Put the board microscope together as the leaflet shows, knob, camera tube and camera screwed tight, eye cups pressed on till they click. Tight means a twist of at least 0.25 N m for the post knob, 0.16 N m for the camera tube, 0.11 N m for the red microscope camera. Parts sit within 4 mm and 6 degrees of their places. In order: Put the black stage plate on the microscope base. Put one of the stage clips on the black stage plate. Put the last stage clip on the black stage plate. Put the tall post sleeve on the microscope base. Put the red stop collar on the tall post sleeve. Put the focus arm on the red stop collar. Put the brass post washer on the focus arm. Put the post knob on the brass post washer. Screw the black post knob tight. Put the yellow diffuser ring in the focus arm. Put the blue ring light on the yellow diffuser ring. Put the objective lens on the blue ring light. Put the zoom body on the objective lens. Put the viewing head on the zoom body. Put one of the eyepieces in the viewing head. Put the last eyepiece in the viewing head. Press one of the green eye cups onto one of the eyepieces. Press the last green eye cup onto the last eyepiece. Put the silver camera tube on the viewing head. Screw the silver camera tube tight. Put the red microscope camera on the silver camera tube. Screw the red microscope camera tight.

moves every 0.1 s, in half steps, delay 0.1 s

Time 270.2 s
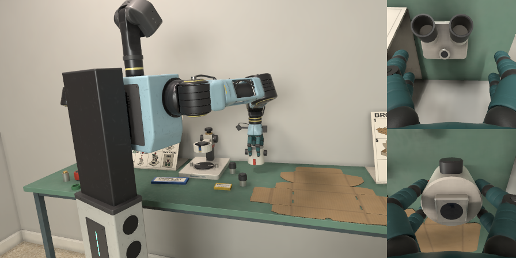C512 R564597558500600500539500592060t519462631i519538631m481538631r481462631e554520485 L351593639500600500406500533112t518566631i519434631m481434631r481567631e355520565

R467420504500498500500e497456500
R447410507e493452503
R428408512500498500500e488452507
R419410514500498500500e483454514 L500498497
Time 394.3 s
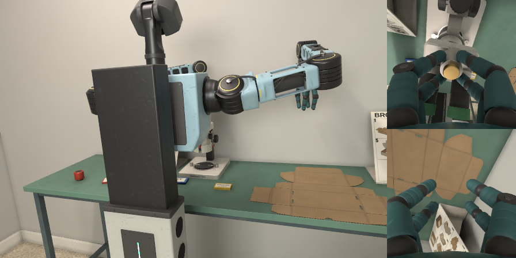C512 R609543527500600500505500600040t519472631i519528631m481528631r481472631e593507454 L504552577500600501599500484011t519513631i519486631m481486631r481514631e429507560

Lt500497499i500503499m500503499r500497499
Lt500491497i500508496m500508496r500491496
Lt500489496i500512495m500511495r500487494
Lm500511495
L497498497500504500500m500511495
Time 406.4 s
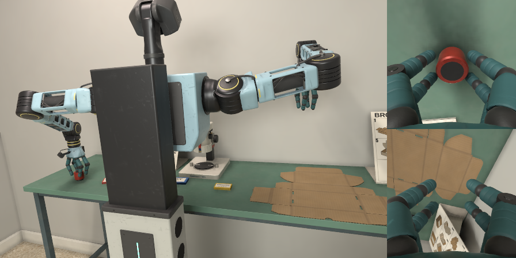C512 R609542527500600500505500600040t519472631i519528631m481528631r481472631e593508454 L346612568500600500412500548040t519528631i519472631m481471631r481528631e345521501

Lt500495500i500505500m500505500r500494500
Lt500495500i500505500m500505500r500494500
L499500498t500495500i500505500m500505500r500500499
Lt500499499i500502499m500502499r500497499
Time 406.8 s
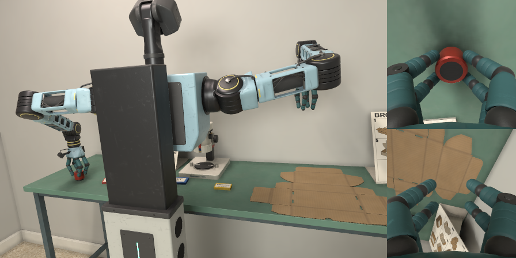C512 R609542527500600500505500600040t519472631i519528631m481528631r481472631e593508454 L346612568500600500412500548030t519522631i519477631m481476631r481523632e345521501

Lt500494498i500510497m500510497r500488497
Lt500488495i500518493m500518493r500479493
Lt500485494i500523491m500523491r500475490
Lt500486495m500523491r500477491
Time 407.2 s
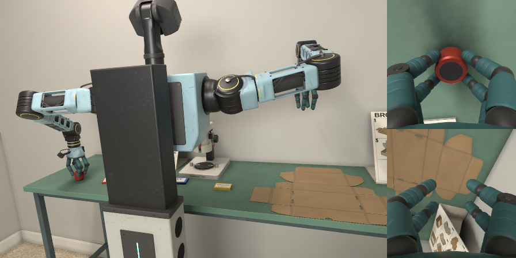C512 R609542527500600500505500600040t519472631i519528631m481528631r481472631e593508454 L346612568500600500412500548025t519520630i519478631m481478631r481521631e345521501

hold
L500492500
L500480500
L500466500
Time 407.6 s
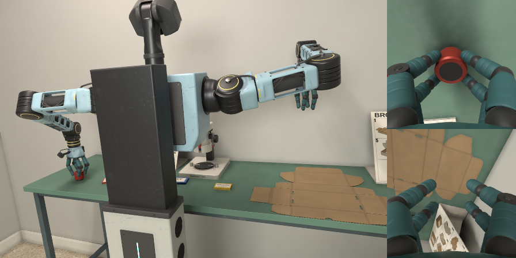C512 R609542527500600500505500600040t519472631i519528631m481528631r481472631e593508454 L346612569500600500412500548024t519519630i519479631m481478631r481521631e345521501

L501456497
L501450497e499502479
L499454498
L499466498
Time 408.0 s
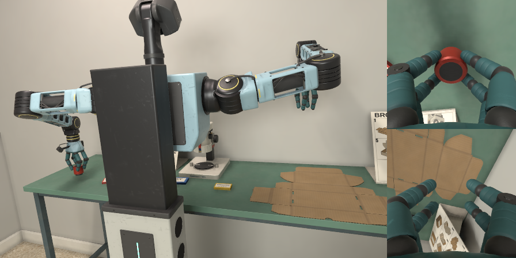C512 R609542527500600500505500600040t519472631i519528631m481528631r481472631e593508454 L346604569500600500412500548024t519519630i519479631m481478631r481521631e345520498

L499480498
hold
hold
hold
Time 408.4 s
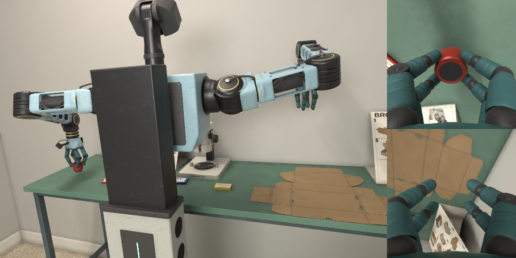C512 R609542527500600500505500600040t519472631i519528631m481528631r481472631e593508455 L346601569500600500412500548024t519519630i519479631m481478631r481521631e345521496

L523486505500486500500
L546470512500472500500
L574452520500456500500
L590442523500448500500
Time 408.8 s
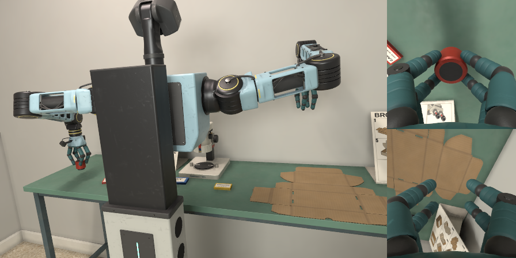C512 R609542527500600500505500600040t519472631i519528631m481528631r481472631e593508455 L351598570500600500408500538024t519519630i519479631m481478631r481521631e345520497

L599436524500442500500
L601436525500440500500
L601436525499440498500
L601436525499440498500
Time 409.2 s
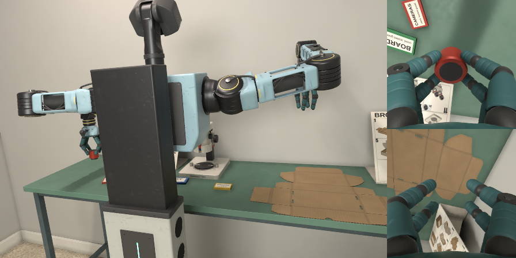C512 R609542527500600500505500600040t519472631i519528631m481528631r481472631e593508455 L368587575499600500400499504024t519519630i519479631m481478631r481521631e345520502

L601434525499440498500
L601434525502440499500
L601434525502440499500
L601436525501440497500
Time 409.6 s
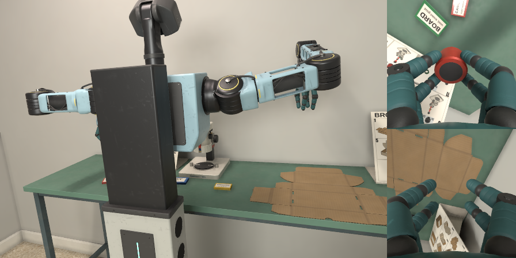C512 R609542527500600500505500600040t519472631i519528631m481528631r481472631e593508454 L387575580499600500406499467024t519519630i519479631m481478631r481521631e347520512

L601436525499440498500t499489496
L601436524499440498500
Re501502502 L601436524500438500500e546480582
Re499496498 L602438521502438499500
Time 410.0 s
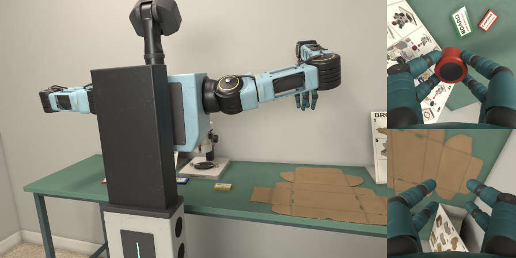C512 R609542527500600500505500600040t519472631i519528631m481528631r481472631e593508454 L405564585499600500424499435024t519519630i519479630m481478631r481521631e353519527

L604440516502438499500
L608444508501438497500
L611448503501438497500
L613454498502438499500
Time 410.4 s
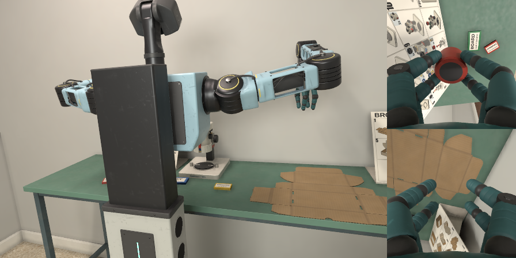C512 R609542527500600500505500600040t519472631i519528631m481528631r481472631e593507454 L424554588499600500454500411024t519519630i519479630m481478631r481521631e363515541

L613460492502438499500e578468556
L615464485502438499500
L614466481501440497500
L615468479501440497500
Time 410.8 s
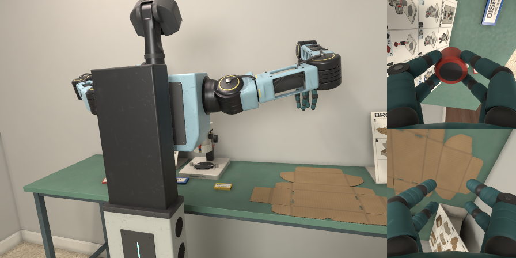C512 R609542527500600500505500600040t519472631i519528631m481528631r481472631e593508454 L445547587499600500491500400024t519519630i519479630m481478631r481521631e377509551

L615468477501440497500
L615470477501440497500
L615470477501440497500e602468521
L615470479501440497500e606466513
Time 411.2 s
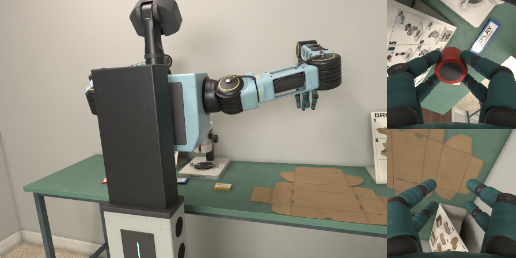C512 R609542527500600500505500600040t519472631i519528631m481528631r481472631e593508454 L466541583499600500527500404023t519519630i519479630m481478631r481521631e393505558

L615470479504438499500
L615472479504438499500
L613470479503440497500
L609472479501442497500
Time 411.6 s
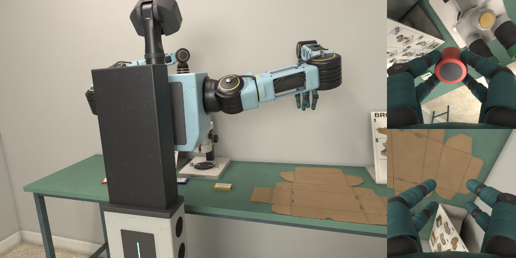C512 R609543527500600500505500600040t519472631i519528631m481528631r481472631e593508454 L487536579498600501561502421023t519519630i519479630m481478631r481521631e413499560

L593476482501450497500
L569480486503462497500
L539488491503478497500t499489497i501522491m501523491r501477491
hold
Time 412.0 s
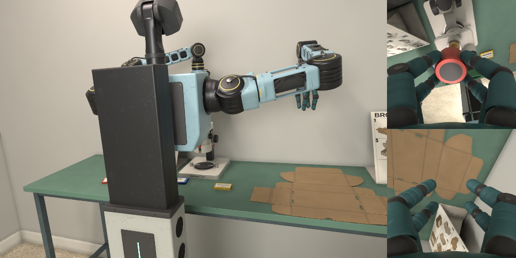C512 R609543527500600500505500600040t519472631i519528631m481528631r481472631e593507454 L503532576499600501581502441023t519519630i519479630m481478631r481521631e431496556

hold
hold
hold
Li501522491m501523491r501477491
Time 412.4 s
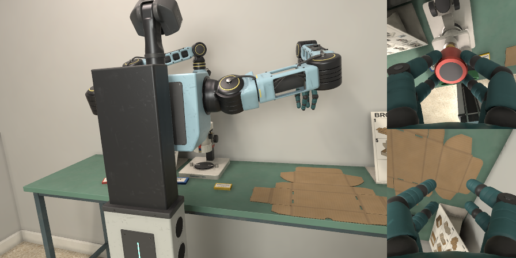C512 R609542527500600500505500600040t519472631i519528631m481528631r481472631e593507454 L504532576499600501582501443024t519519630i519479630m481478631r481521631e433496555

Li501522491m501523491r501477491
L496498499i501522491m501523491r501477491
L493498498i501522491m501523491r501477491
Li501522491m501523491r501477491
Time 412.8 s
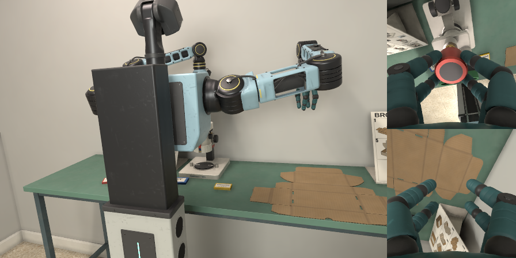C512 R609543527500600500505500600040t519472631i519528631m481528631r481472631e593507454 L504532576499600501582501443023t519519630i519479630m481478631r481521631e433496555

Li501522491m501523491r501477491
Li501522491m501523491r501477491
Li501522491m501523491r501477491
Li501522491m501523491r501477491
L496506499i501522491m501523491r501477491
L496522501i501522491m501523491r501477491e499504503
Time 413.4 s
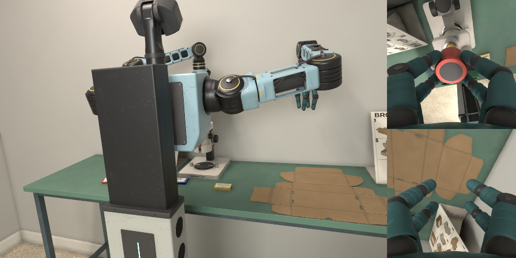C512 R609543527500600500505500600040t519472631i519528631m481528631r481472631e593507454 L504532576499600501582501443023t519519630i519480630m481478631r481521631e432496556

L496534501499500498500i501522491m501523491r501477491
L496538501i501522491m501523491r501477491
L496534501i502522491m502523491r502477491
L496528499i502522491m502523491r502477491
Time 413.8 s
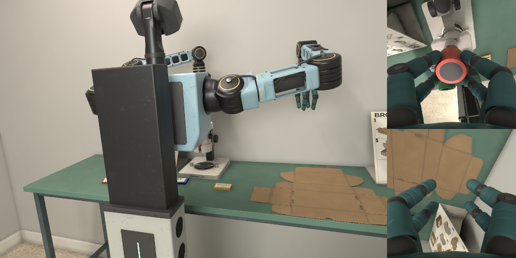C512 R609543527500600500505500600040t519472631i519528631m481528631r481472631e593507454 L504537577500600501582501443023t519519630i519480630m481478631r481521631e431497557

L497518499i502522491m502523491r502477491
Li502522491m502523491r502477491
L497502497i502522491m502523491r502477491
Li502521491m502523491r502477491
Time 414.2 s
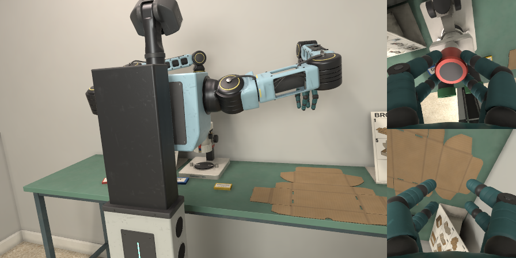C512 R609543527500600500505500600040t519472631i519528631m481528631r481472631e593507454 L504541577500600501582500443023t519519630i519480630m481478631r481521631e430499557

Li502522491m502523491r502477491
Li502522491m502523491r502477491
L497500499500516500500i502521491m502523491r502477491
L497500499500546500500i502521491m502523491r502477491
L497500497500578500500i502521491m502523491r502477491
